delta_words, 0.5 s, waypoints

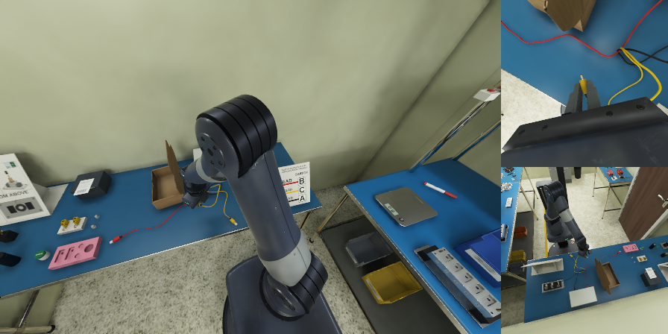R -224 628 372, -20 97 11, 43 -1 90, 11. Base. Camera 737, 0 73 68, 100 0 0

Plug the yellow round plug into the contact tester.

R right 39 down 8 away 118 tipaway 4 cw 34 tipleft 3 close 11 B500500500
